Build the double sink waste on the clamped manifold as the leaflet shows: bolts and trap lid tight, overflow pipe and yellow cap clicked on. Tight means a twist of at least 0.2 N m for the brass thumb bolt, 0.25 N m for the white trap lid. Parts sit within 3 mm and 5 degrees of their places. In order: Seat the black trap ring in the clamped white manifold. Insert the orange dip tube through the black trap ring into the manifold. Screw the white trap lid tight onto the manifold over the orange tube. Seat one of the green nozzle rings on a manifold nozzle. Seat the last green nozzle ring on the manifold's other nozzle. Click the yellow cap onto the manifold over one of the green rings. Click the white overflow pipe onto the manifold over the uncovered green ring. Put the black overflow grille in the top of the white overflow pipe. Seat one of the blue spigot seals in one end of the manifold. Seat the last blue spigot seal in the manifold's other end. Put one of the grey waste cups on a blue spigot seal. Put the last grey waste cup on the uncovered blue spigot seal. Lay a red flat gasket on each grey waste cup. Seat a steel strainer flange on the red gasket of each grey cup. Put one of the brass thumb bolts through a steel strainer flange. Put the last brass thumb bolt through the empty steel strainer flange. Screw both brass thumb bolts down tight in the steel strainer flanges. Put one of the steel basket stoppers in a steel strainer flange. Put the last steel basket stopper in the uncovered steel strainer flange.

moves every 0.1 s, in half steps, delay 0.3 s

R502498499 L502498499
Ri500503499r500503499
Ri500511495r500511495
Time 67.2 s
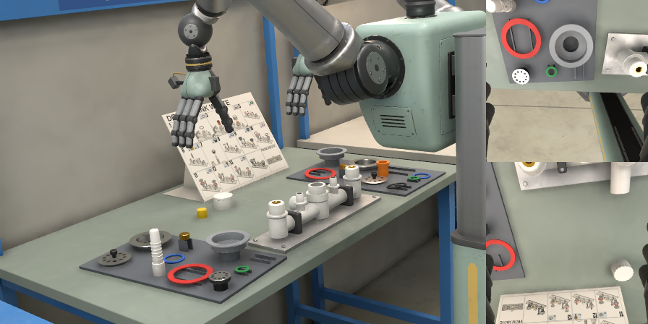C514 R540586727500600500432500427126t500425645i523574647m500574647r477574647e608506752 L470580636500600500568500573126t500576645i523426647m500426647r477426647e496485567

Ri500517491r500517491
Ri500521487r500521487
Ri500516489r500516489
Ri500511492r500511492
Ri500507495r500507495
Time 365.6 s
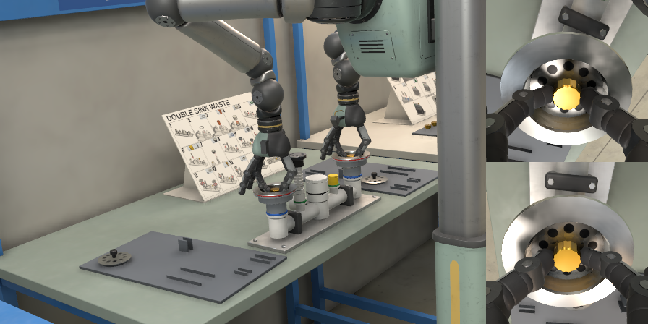C514 R565623723500600500414500552019t500481645i523577645m500517646r477578645e614525770 L508623657500600500592500460019t500519645i523420645m500483646r477420645e460506623

R501492498500392500500e487476502 L501494496500404500500t500501500
R501496498500388500500t500500499m500501500e491484502 L499498496500400500500m500500499
R501500498500386500500t500498500m500503500 L499500496500396500500t500503500m500498500
R501500498500386500500t500496500m500504500 L501500498500396500500t500504500m500497500e496510493
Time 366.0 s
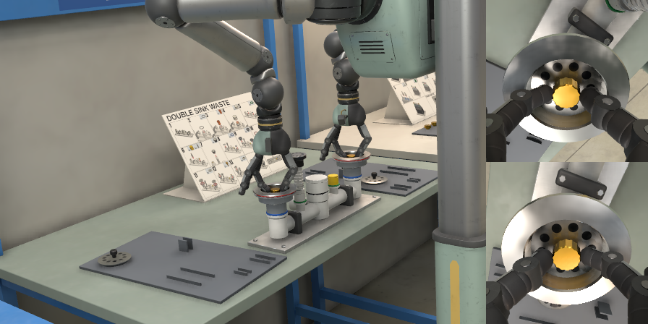C514 R565622723500600500400500500023t500479645i523577645m500519646r477578645e612521770 L508621658500600500600500508023t500520645i523420645m500480647r477420645e459507622

R502498499500386500500m500502500 L501500498500398500500
R502498499500382500500 L502500499500396500500i500489494m500498500r500489494
R502498499500382500500i500505498r500505498e492488500 L502498499500394500500i500487492r500484490
R501498498502386501500i500514492m500501500r500514492 L501498498499396502500t500501500i500488492r500484489
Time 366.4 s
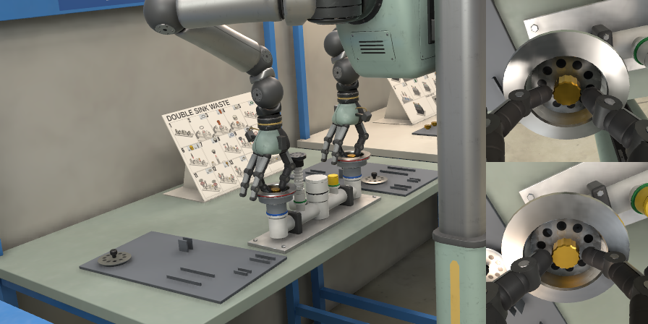C514 R565622723500600500427500432027t500476645i523577645m500522646r477578645e611519771 L508621657500600500572500569027t500523645i523420645m500478647r477420645e459510619

R501500498502384501500i500514492r500517491 L502500499500396500500i500490493r500488491
R502500499500382500500i500513492r500515491 L501500498500394500500i500489491r500492493e500512494
R502500499500382500500i500511492m500501500r500510493 L501498498500394500500i500491493r500495496
R501500498500384500500i500508494 L502498499500396500500r500498498
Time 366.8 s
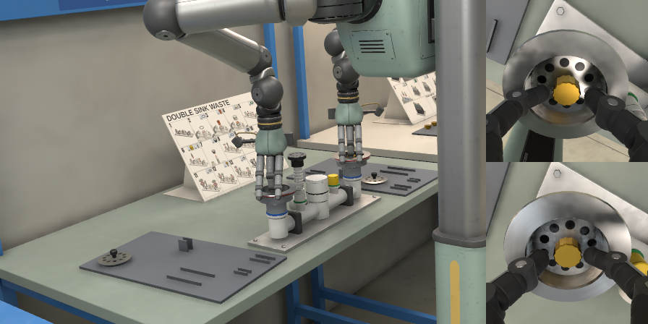C514 R565622723500600500507500400030t500475645i523585641m500522646r477586641e610517771 L508621657500600500502500600030t500525645i523408638m500477647r477405635e458514617

R501498496500382500500r500503497 L502500499500394500500r500496497
R501498496500384500500r500503497 L501500498499396502500e500508500
R501498498500384500500r500503497 L501498498499404502500r500498498
R502500501502384501500i500501499 L501498498500420500500
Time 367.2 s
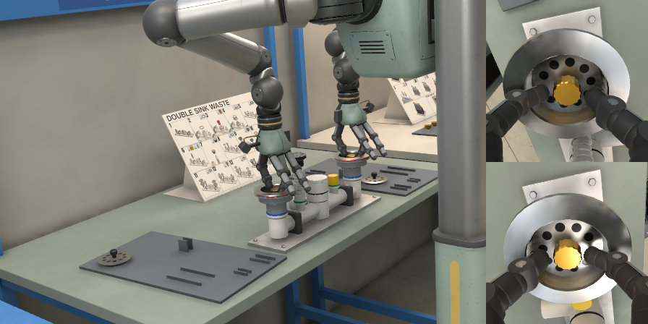C514 R565622724500600500582500442030t500475645i523598633m500523646r477598633e610516771 L508621657500600500430500571030t500525645i523398629m500477647r477400631e458517615

R502498499502384501500i500502499e491486502 L501500498500452500500
R501498498500384500500
R501498498500384500500
R502498499500384500500e492486500
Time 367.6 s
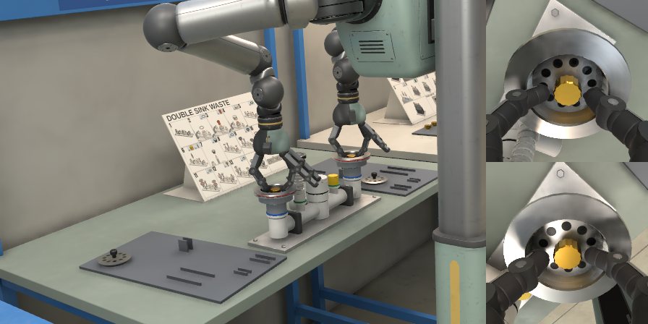C514 R565622724500600500596500526030t500475645i523600632m500523646r477597634e608514771 L508621657500600500401500513030t500525645i523398629m500477647r477397629e458518615

R501498498500384500500
R501498498500386500500
R501498498500392500500e490488499 Le501500498
R501500498500410500500i500501499
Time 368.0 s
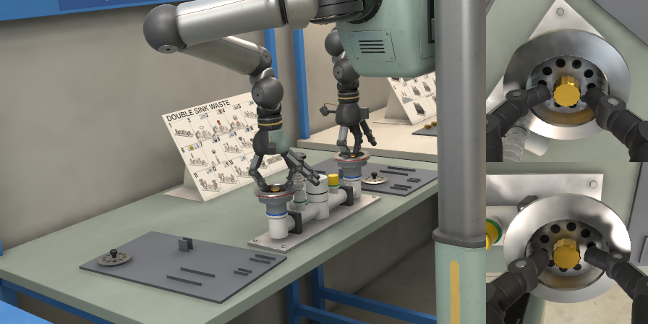C514 R565622724500600500542500591030t500475645i523601631m500523646r477597634e606511771 L508622657500600500401500511030t500525645i523398629m500477647r477397629e458519615

R501500498500444500500
R502498499500480500500
hold
hold
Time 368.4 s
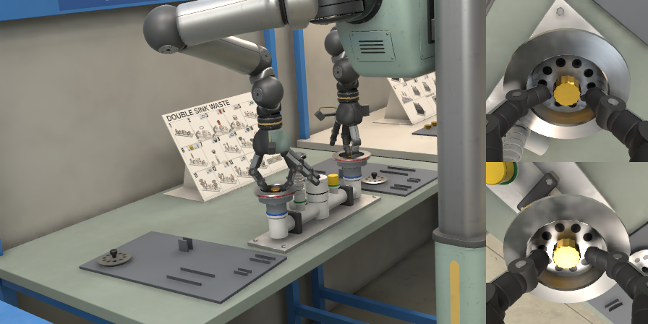C514 R565622724500600500470500595030t500475645i523601630m500523646r477597634e605509770 L508621657500600500401500511030t500525645i523398629m500477647r477397629e458519615

R501504498t500502500i500501499m500499500r500505495 L501504498t500498500m500502500
R501506498t500505500m500496500 L501508498t500495500m500505500
R502504499 L501506496t500495500
R502502499t500505500m500497501 Lt500495500m500504500
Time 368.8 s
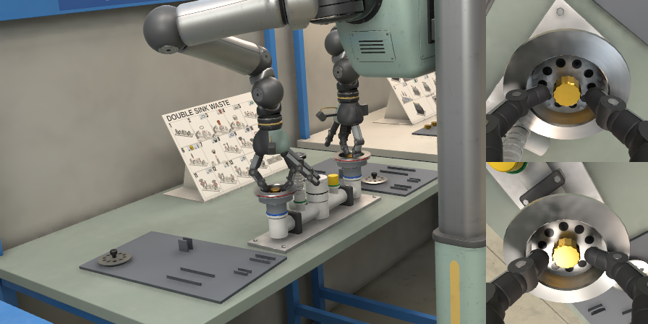C514 R565622724500600500466500594030t500475645i523602630m500523646r477597634e605509770 L508622657500600500401500511030t500525645i523398629m500477647r477397629e458519615

Rt500501500m500496501 Lt500495500m500499500
R501500498500506500500t500503499m500497499 L502500499500506500500t500497499m500505499r500501501
R501500498500544500500t500509497i500496504m500488495r500503498 L502500499500538500500t500491497i500503502m500515495r500505504
R501500498500584500500t500515494i500494505m500480491r500499501 L502500499500574500500t500486494i500506505m500523490r500506505e500488508
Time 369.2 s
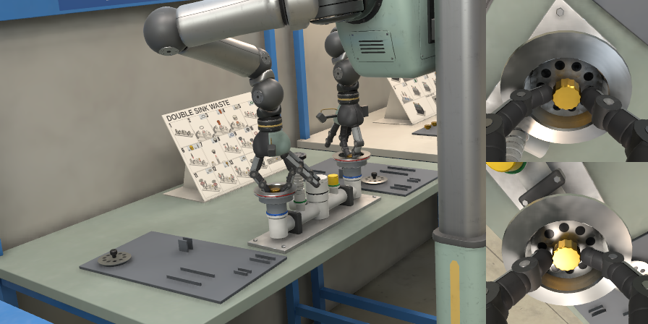C514 R565622724500600500466500594022t500479645i523603629m500519647r477598633e605510770 L508623657500600500401500511022t500520645i523398629m500481647r477397629e458520614

R501500498500604500500t500516494i500494505m500478490r500496503e504508501 L502500499500594500500t500484493i500506505m500524489r500506505
R501500498500614500500t500516494i500494505m500477490r500493505 L502498499502602501500t500483493i500506505m500524489r500506505
R501500498500616500500i500494505r500493505 L501498498502604501500i500506505m500524490r500506505
R501500498502618501500i500494505r500493504e506512500 L501498498500606500500i500507505r500507505e499482512
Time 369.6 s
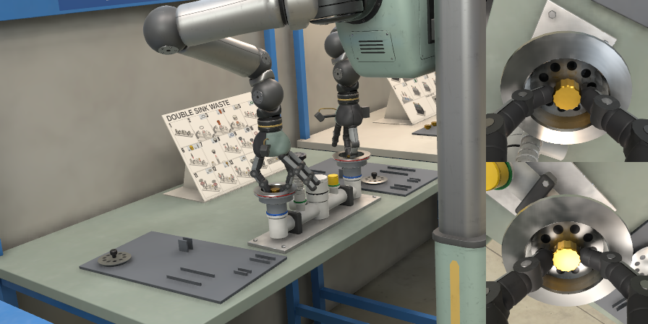C514 R565623724500600500509500600019t500480644i523599633m500517646r477598633e606511771 L508623657500600499412500547019t500519645i523402633m500482646r477402633e458517616

R501500498502616501500i500494504r500493504 L502498499500606500500i500506504r500507504
R501500498499618502500r500493504 L502498499500606500500
R501500498499616502500i500497502r500493504e508510500 L501498496500604500500i500504502r500506503
R501500498500616500500i500496503r500493504 L501498496500606500500i500504502r500507504
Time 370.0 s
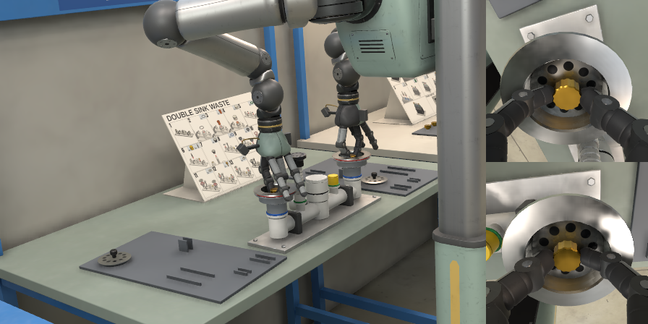C514 R565623724500600501588500548018t500481644i523591639m500517646r477588640e607514771 L508623657500600500481500598019t500519645i523410639m500483646r477411639e458514618

R501500498500616500500 L503498497500606500500i500505503r500507504e501484511
R501498498499618502500i500499501r500496502 L503498497500606500500i500505503r500506503
R501498498499616502500i500502499 L503498497501604498500e503478511
R501498498500616500500 L503498497501604498500
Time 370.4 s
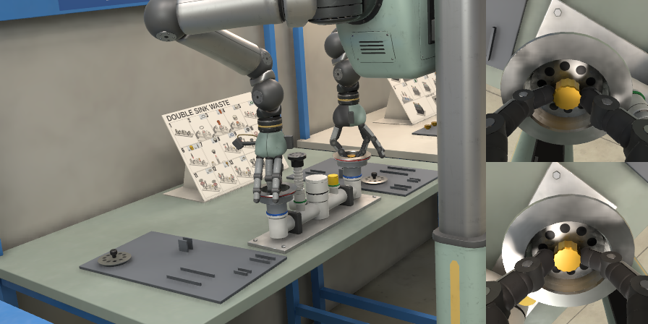C514 R565623724500600500596500473018t500481644i523588641m500517646r477581644e609517771 L508623657500600499549501587019t500519645i523414642m500483646r477417643e459511620

R501498498500616500500e500504500 L503498497502604501500e498502491
R499498498500618500500 L501498496502604501500
R499498498502616501500 L501498496501594498500
R501498498502616501500 L501498498498580499500
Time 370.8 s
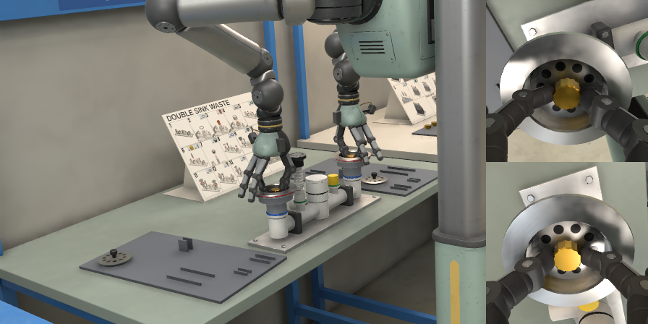C514 R565623723500600500540500409018t500481644i523588641m500518646r477579645e611519771 L508623657500600500596500527019t500519645i523418644m500482646r477421645e459509621

R501498498500616500500e504508499 L501498498500548500500
R500498500500614500500
R500498500500616500500
R501498498500616500500e502506499 L501498496500500500500
